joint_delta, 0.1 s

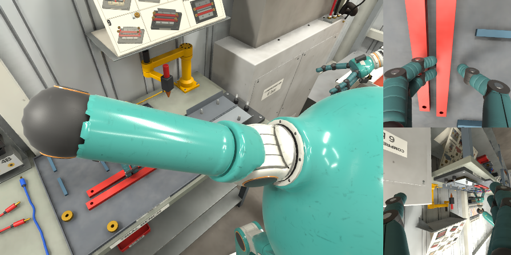R joints 13 59 27 119 110 -80 -138, 398 -284 152, 26 79 -56, -95 31 0, 126, tips 0 -75 146, 12 74 147, -12 74 147. L joints 38 122 -54 115 -71 47 31, 314 517 30, -2 -1 -100, 93 38 -3, 31, tips 0 25 146, 12 -24 147, -12 -24 147. Torso joints 413. Base. Camera -146 431 683, 64 -20 -74, -29 -96 0

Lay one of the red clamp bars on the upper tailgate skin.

R500500499500500500500500t500500500i500500500m500500500 L499493503494496503501501t500500500i500500500m500500500
